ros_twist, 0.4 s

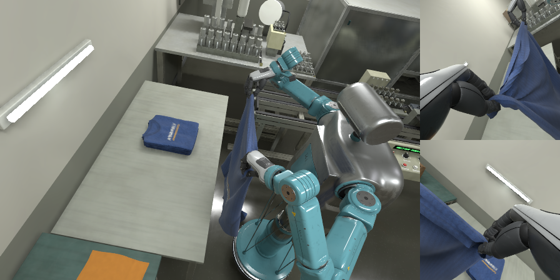R 423 -189 629, 15 17 -97, 97 16 18, 0, tips 16 35 126, 22 51 126, 6 50 127. L 421 230 630, 19 -24 -95, -60 74 -31, 0, tips 16 -40 125, 20 -52 125, 6 -48 126. Base. Camera 548 682 1219, 1 -69 -73, -98 -15 13

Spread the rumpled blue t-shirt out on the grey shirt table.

right_twist: {linear: {x: 0.001, y: 0.000, z: -0.101}, angular: {x: 0.00, y: 0.00, z: 0.00}}
right_gripper: {position: 0.000}
right_thumb: {thumb_x: 0.000, thumb_y: 0.000, thumb_z: 0.000}
right_index: {index_x: 0.000, index_y: 0.000, index_z: 0.000}
right_middle: {middle_x: 0.000, middle_y: 0.000, middle_z: 0.000}
left_twist: {linear: {x: 0.001, y: 0.001, z: -0.102}, angular: {x: 0.00, y: 0.00, z: 0.00}}
left_gripper: {position: 0.000}
left_thumb: {thumb_x: 0.000, thumb_y: 0.000, thumb_z: 0.000}
left_index: {index_x: 0.000, index_y: 0.000, index_z: 0.000}
left_middle: {middle_x: 0.000, middle_y: 0.000, middle_z: 0.000}
cmd_vel: {linear: {x: 0.000, y: 0.000}, angular: {z: 0.000}}
